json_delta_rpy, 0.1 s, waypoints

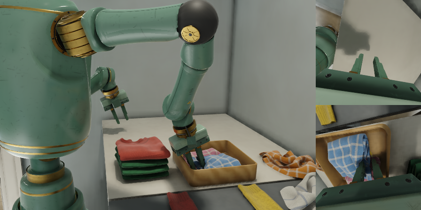R 360 -385 826, 33 -9 -94, -89 30 -34, 21. L 360 92 862, 35 -2 -94, 89 -30 34, 30. Base. Camera -233 -977 1222, 58 78 -24, 81 -59 1

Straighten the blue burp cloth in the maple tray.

{"right": {"position": {"x": 1.4, "y": -1.0, "z": -0.2}, "rotation": {"roll": 0.4, "pitch": 0.5, "yaw": 0.0}, "grip": 0.17}, "base": {"forward": 0.0, "left": 0.1, "turn_left": 0.0}}
